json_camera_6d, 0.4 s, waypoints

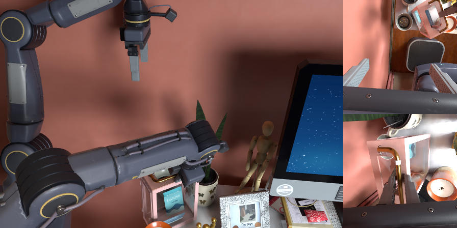R 15 166 875, -21 49 84, 40 83 -39, 16. L -86 -132 882, 0 83 56, -12 55 -82, 110. Camera 1597, 0 -83 -56
{"right": {"position": [0.015, 0.166, 0.875], "rotation": [0.891, -0.256, 0.376, 0.402, 0.830, -0.386], "gripper": 0.016}, "left": {"position": [-0.086, -0.132, 0.882], "rotation": [0.993, 0.066, -0.098, -0.118, 0.555, -0.824], "gripper": 0.110}}

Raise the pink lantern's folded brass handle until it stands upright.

{"right": {"position": [0.015, 0.166, 0.875], "rotation": [0.892, -0.255, 0.374, 0.402, 0.827, -0.393], "gripper": 0.014}, "left": {"position": [-0.086, -0.131, 0.882], "rotation": [0.993, 0.066, -0.098, -0.118, 0.555, -0.823], "gripper": 0.110}}
